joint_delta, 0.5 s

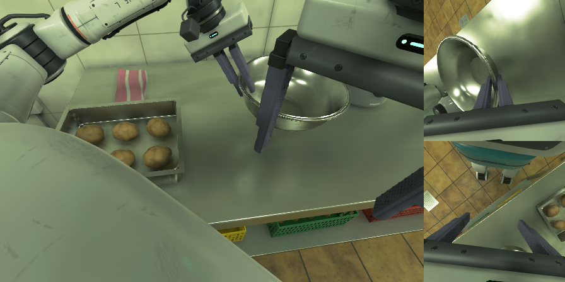R joints 118 9 -80 101 -60 97 -83, 304 26 254, 0 0 -100, 0 100 0, 128. L joints 73 61 -56 102 -84 82 -111, 513 233 154, 26 -43 -86, -43 75 -50, 15. Torso joints 371. Camera 131 47 455, 51 39 -77, 60 -80 0

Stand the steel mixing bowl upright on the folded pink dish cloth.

R500500500501500500501500 L450701552545576468473485
